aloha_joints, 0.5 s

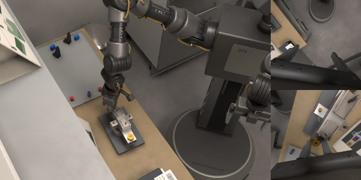R joints -23 132 -13 122 -37 15 -133, 361 -519 90, -1 1 -100, 100 -7 -1, 33. L joints 150 -7 -124 88 -46 60 -168, 457 -20 342, 0 0 -100, 0 100 0, 110. Torso joints 704. Base. Camera 1225 -267 1502, -56 -11 -82, -25 97 5
[2.617, -0.123, -2.169, 1.544, -0.798, 1.053, -2.938, 1.00, -0.404, 2.305, -0.219, 2.121, -0.641, 0.261, -2.320, 0.30, 0.704, 0.000, 0.000, 0.000]

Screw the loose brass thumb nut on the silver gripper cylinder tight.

[2.617, -0.123, -2.169, 1.543, -0.797, 1.053, -2.938, 1.00, -0.406, 2.309, -0.220, 2.117, -0.640, 0.265, -2.442, 0.13, 0.704, 0.000, 0.000, 0.000]
